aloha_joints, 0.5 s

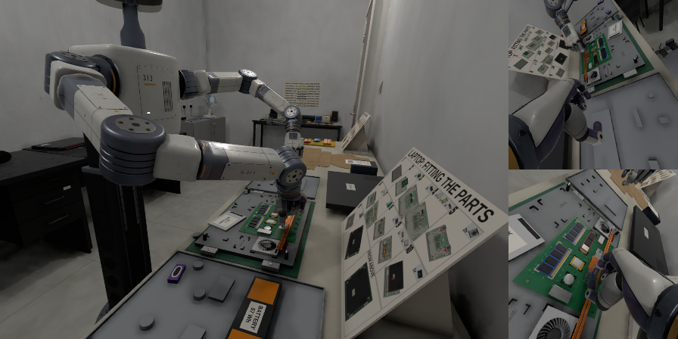R joints 68 25 -85 74 97 -57 -51, 566 -36 17, 1 -8 -100, -2 100 -8, 2, tips 18 34 106, 19 57 108, 7 45 64, -10 42 57, -22 41 52. L joints 107 67 -132 96 -46 44 107, 495 323 91, 0 0 -100, -27 96 0, 34, tips 15 -13 109, 15 -80 110, 6 -44 75, -10 -40 66, -21 -39 60. Torso joints 713. Base. Camera 693 -665 380, -32 90 -30, 94 34 3
[1.859, 1.172, -2.297, 1.674, -0.797, 0.775, 1.862, 0.35, 0.015, -0.013, 0.109, 0.015, -0.080, 0.110, 0.006, -0.044, 0.075, -0.010, -0.040, 0.066, -0.021, -0.039, 0.060, 1.185, 0.437, -1.490, 1.287, 1.696, -0.992, -0.897, 0.02, 0.018, 0.034, 0.106, 0.019, 0.057, 0.108, 0.007, 0.045, 0.064, -0.010, 0.042, 0.057, -0.022, 0.041, 0.052, 0.713, 0.000, 0.000, 0.000]

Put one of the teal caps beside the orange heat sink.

[1.859, 1.171, -2.297, 1.674, -0.798, 0.775, 1.862, 0.35, 0.015, -0.013, 0.109, 0.015, -0.080, 0.110, 0.006, -0.044, 0.075, -0.010, -0.040, 0.066, -0.021, -0.039, 0.060, 1.182, 0.437, -1.491, 1.287, 1.693, -0.989, -0.896, 0.00, 0.018, 0.036, 0.105, 0.020, 0.053, 0.106, 0.007, 0.045, 0.064, -0.010, 0.043, 0.057, -0.021, 0.041, 0.052, 0.713, 0.000, 0.000, 0.000]
